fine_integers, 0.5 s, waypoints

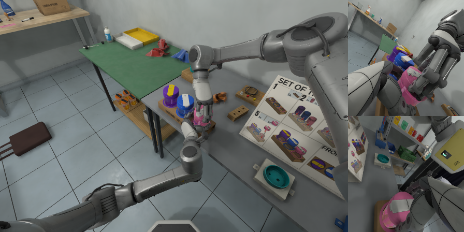R 583 -132 125, -1 -1 -100, -100 -9 2, 76, tips 11 4 134, 26 97 136, 8 96 136, -11 47 60. L 582 -130 75, 66 -69 -30, -72 -69 0, 67, tips 12 -7 134, 26 -91 135, 7 -91 135, -11 -47 60. Base. Camera 134 -1 607, 66 0 -75, 0 -100 0
58255,-13183,12456,23093,-21091,-112,7635,1098,398,13371,2603,9668,13558,785,9639,13565,-1069,4672,6021,58227,-13019,7473,20363,-8653,15027,6734,1153,-741,13374,2607,-9077,13546,741,-9114,13529,-1069,-4675,6035,0,0,0

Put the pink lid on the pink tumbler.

58282,-13375,12241,12230,-28743,-121,6102,1097,2096,13371,2442,8854,13622,817,8914,13527,-1068,4610,6032,58213,-12958,7495,20379,-8610,15050,5269,1260,-4293,12796,2375,-7290,13364,661,-7356,13212,-1068,-4683,6038,-3,-14,5
